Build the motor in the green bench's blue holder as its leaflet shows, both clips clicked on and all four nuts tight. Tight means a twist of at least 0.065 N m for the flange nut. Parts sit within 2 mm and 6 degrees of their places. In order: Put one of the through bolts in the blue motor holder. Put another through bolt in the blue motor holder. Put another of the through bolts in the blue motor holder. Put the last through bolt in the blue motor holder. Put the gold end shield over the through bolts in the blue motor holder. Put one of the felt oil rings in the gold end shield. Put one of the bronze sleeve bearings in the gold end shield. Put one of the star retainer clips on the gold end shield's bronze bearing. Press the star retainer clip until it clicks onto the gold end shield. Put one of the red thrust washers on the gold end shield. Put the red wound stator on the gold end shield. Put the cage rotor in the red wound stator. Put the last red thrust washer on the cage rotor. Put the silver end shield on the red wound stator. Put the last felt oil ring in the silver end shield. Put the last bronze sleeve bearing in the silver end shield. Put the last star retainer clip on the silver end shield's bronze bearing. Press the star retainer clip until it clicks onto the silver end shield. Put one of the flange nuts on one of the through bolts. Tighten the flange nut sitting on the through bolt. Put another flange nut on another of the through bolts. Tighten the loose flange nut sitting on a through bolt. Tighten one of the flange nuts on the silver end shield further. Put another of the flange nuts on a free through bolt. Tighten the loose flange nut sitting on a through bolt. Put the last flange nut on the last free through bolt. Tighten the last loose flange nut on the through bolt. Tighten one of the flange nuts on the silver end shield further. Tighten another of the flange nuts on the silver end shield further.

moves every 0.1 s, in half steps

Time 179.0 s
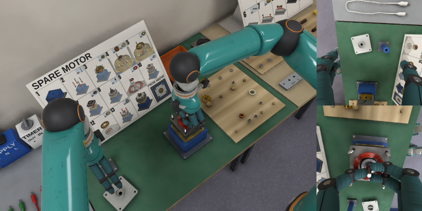C556 R509664346500600500567500426003t500488630i512510631m488507630e575619377 L450650308500600500444500583126t500575645i512427647m488426647e469608238

Rt500498500i500502500m500502500
Rt500497500i500503500m500503500
Rt500496500i500505500m500505500
Rt500498500m500506500
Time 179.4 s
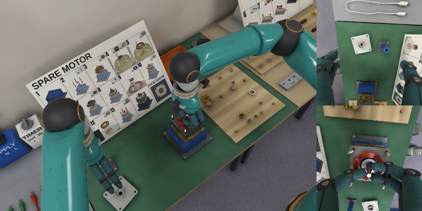C556 R509664346500600500567500426009t500485629i512512631m488510630e575619377 L450650308500600500444500583126t500575645i512427647m488426647e469608238

hold
Rm500503501
R500496500t500495500i500506499m500507500
R500488500m500506500
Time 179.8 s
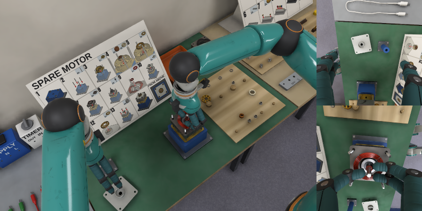C556 R509664346500600500567500426015t500483629i512516631m488515630e575619377 L450650308500600500444500583126t500575645i512427647m488426647e469608238

R500476500i500504500m500505500
R500464500
R500458500
R500460500
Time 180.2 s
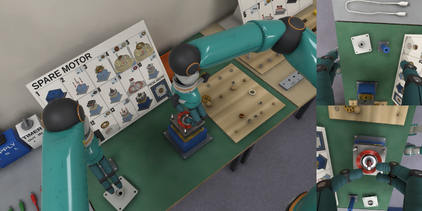C556 R509657347500600500567500426023t500479629i512520631m488520630e575616376 L450650308500600500444500583126t500575645i512427647m488426647e469608238

R499470499
hold
hold
hold
hold
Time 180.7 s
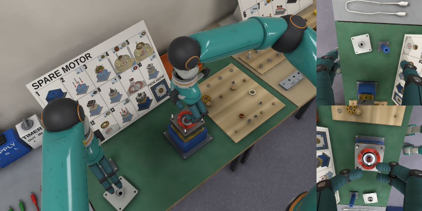C556 R509653346500600500567500426023t500479629i512520631m488520630e575614375 L450650308500600500444500583126t500575645i512427647m488426647e469608238

R516490509500514500500t500496500i500504500m500504500 L503522494500496500500t500495500i500504500m500504500
R535482518500532500500t500488501i500512500m500512500e534482517 L506546487500490500500t500487500i500512500m500512500
R555486528500550500500t500485507i500520511m500520512e557486529 L509570481500484500500t500488500i500512500m500512500
R573496536500564500500t500479514i500521514m500521515e574490537 L510582477500482500500i500503500m500504500
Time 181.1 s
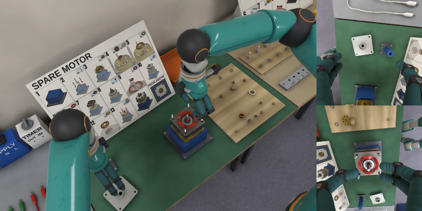C556 R516651350500600500549500413044t500469632i512530634m488530634e582612378 L451659306499600500438500578110t500564646i512437647m488437647e468611234

R579500541499570499500t500476513i500523512m500523512 L510590474499480499500t500493502i500505501m500505501
R579498541499572499500t500472509i500525506m500525506 L511586475501480499500t500503500i500503500m500503500
R580500539499572499500t500471503i500529502m500529502 L510574480501484499500t500501499
R580498539500572500500t500480501 L506554484500488500500t500499499
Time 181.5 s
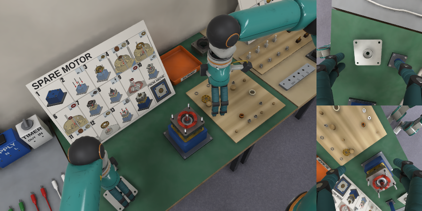C556 R533651359500600500498500400109t500436646i512563647m488563647e600611386 L454677300500600500428500569105t500563646i512441647m488441647e465618227

R580498539499572499500t500488500i500511500e591492515 L504528493500492500500t500488501i500508501m500508501
R579500541499572499500t500496500m500502500e590490508 L503508497t500498500i500500499m500500499
R580500539499572499500 Lt500492501i500506501m500506501
R579500538500572497500 Lt500504499i500496499m500496499
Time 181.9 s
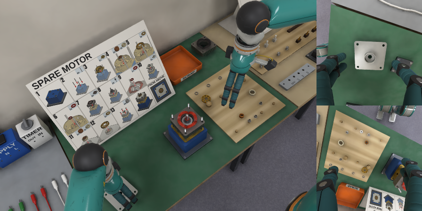C556 R550651368499600500446499416126t500425646i512574647m488574646e620610388 L454681299500600500425500566095t500556646i512444647m488444647e465619226

R572500537500566497500
R560498532501554499500 Lt500505499
R536500519500532500500
hold
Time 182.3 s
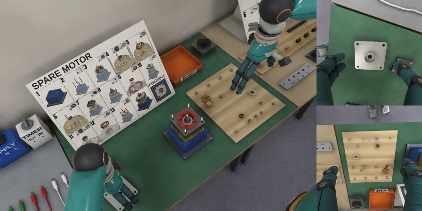C556 R563651374500600500418500443126t500425646i512574647m488574647e634610387 L454681299500600500425500566101t500560646i512441647m488441647e465619226

R500500500
hold
L500502500
L499514501
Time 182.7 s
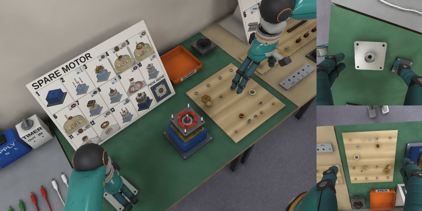C556 R563651374500600500418500443126t500425646i512574647m488574647e634611387 L454681299500600500425500566101t500560646i512441646m488441647e465619226

L499528501
L499532501
L499530501
L500530500
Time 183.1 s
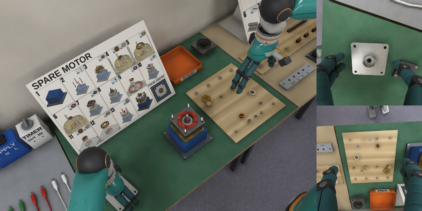C556 R563651374500600500418500443126t500425646i512574647m488574647e634611387 L454687300500600500425500567101t500560646i512441646m488441647e464622227

L501526499
L501516499
L500506500
hold
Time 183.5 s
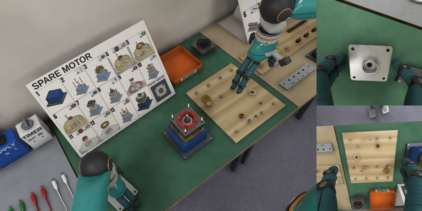C556 R563651374500600500418500443126t500425646i512574647m488574647e634611387 L454691300500600500425500567101t500560646i512441646m488441647e464624227

Lt500494500i500505500m500504500
Lm500505500
Li500505500m500505500
Li500505500m500505500
Li500505500m500505500
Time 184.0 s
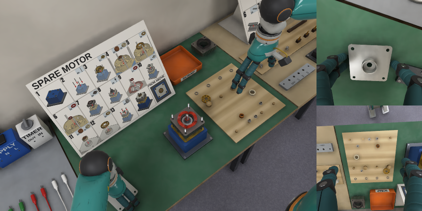C556 R563651374500600500418500443126t500425646i512574647m488574647e634611387 L454691300500600500425500567090t500554646i512447646m488446646e464624227

Lt500499500i500506500m500505500
Lt500497500i500506500m500505500
Lt500496500i500505500m500505500
Lt500496500i500505500m500505500
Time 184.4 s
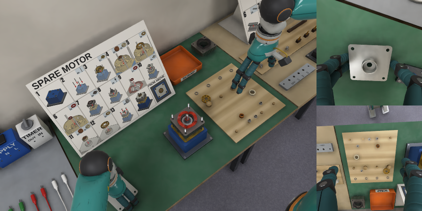C556 R563651374500600500418500443126t500425646i512574647m488574647e634611387 L454691300500600500425500567082t500552646i512454646m488452646e464624227

Lt500496500i500505500m500505500
Lt500496500i500505500m500505500
Lt500496500i500501500m500505500
Lt500501500m500501500
L500494500t500495500i500504500m500504500
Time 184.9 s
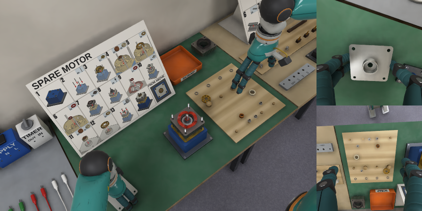C556 R563651374500600500418500443126t500425646i512574647m488574647e634611387 L454691300500600500425500567075t500549645i512456646m488457646e464624227

L500488500t500489500i500509500m500507500
L500482500t500485499i500511499m500510499
L500478500i500510499m500510499
L500472500t500486499i500512499m500512499
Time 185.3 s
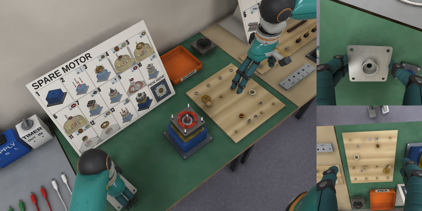C556 R563651374500600500418500443126t500425646i512574647m488574647e634611387 L454687300500600500425500567069t500546645i512459646m488459646e464622226

L499470501t500486499i500512499m500512499
L499480501e503484505
L500492500e501492501
Le500500500
